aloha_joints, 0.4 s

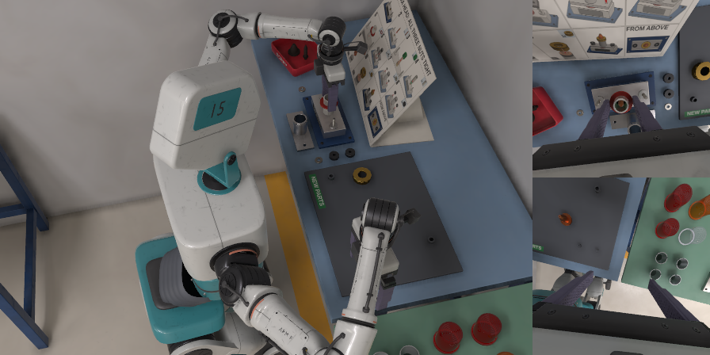R joints 137 66 -98 116 124 -112 56, 320 -300 173, 0 0 -100, 0 -100 0, 128. L joints 119 53 -106 92 -73 97 31, 475 312 84, 0 0 -100, -12 -99 0, 53. Torso joints 206. Base. Camera -43 -844 1425, 15 57 -81, 95 -32 -4
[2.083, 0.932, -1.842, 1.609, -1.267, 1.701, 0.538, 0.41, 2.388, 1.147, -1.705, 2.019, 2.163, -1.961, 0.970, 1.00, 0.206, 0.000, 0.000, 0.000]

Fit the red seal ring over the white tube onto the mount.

[2.065, 0.942, -1.846, 1.625, -1.281, 1.681, 0.542, 0.36, 2.388, 1.147, -1.705, 2.019, 2.163, -1.961, 0.969, 1.00, 0.206, 0.000, 0.000, 0.000]
